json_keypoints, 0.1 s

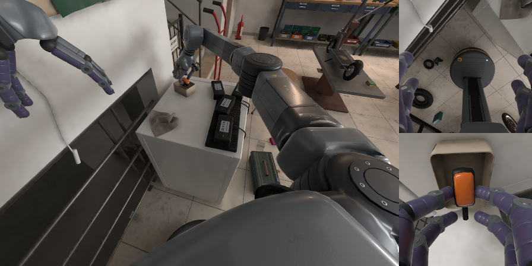R 907 -340 950, 35 13 -93, -36 93 0, 27, tips 22 -24 176, 22 22 176, -22 23 176, -22 -23 176. L 525 104 1216, 0 0 -100, 0 -100 0, 151, tips 22 88 176, 22 -88 176, -22 -88 176, -22 88 176. Head -28 50. Camera 118 -36 1423, 56 -30 -77, -47 -88 0
{"right": {"points": [865.2, -356.5, 1061.1, 915.4, -362.1, 949.8, 898.5, -318.7, 949.7], "thumb": [22.1, -24.1, 175.9], "index": [22.1, 21.7, 176.0], "middle": [-22.1, 23.1, 175.7], "ring": [-22.1, -22.7, 175.9]}, "left": {"points": [525.0, 104.1, 1335.9, 525.1, 18.4, 1215.9, 525.0, 189.7, 1215.8], "thumb": [22.1, 87.6, 175.9], "index": [22.1, -87.7, 175.8], "middle": [-22.1, -87.7, 175.8], "ring": [-22.1, 87.7, 175.8]}, "head": [-0.493, 0.880]}

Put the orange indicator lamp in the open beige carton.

{"right": {"points": [866.4, -357.0, 1056.1, 914.0, -355.8, 944.8, 902.4, -326.0, 944.7], "thumb": [22.1, -10.2, 171.0], "index": [22.1, 2.7, 169.0], "middle": [-22.1, 6.0, 169.9], "ring": [-22.1, -3.8, 168.9]}, "left": {"points": [524.7, 103.9, 1335.9, 524.9, 18.2, 1216.0, 524.8, 189.5, 1215.9]}}
